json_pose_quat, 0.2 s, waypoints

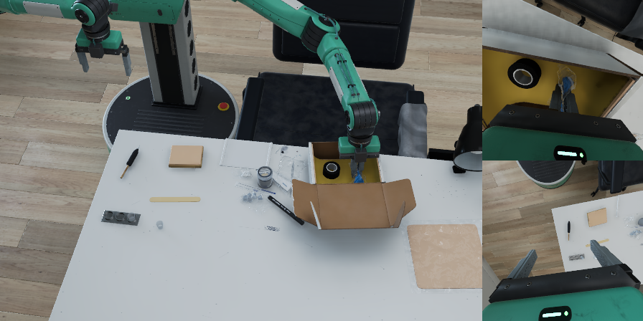R 576 48 336, 0 0 -100, 0 100 0, 110. L 605 755 28, 17 3 -98, -17 98 0, 6. Camera 1870 673 1585, -63 -13 -77, -16 99 -4
{"right": {"position": [0.576, 0.048, 0.336], "rotation": [0.001, 0.000, -1.000, 0.001], "gripper": 0.110}, "left": {"position": [0.605, 0.755, 0.028], "rotation": [0.088, -0.087, 0.992, 0.009], "gripper": 0.006}}

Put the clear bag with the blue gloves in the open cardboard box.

{"right": {"position": [0.576, 0.049, 0.335], "rotation": [0.000, 0.000, -1.000, 0.001]}, "left": {"position": [0.606, 0.755, 0.030], "gripper": 0.046}}
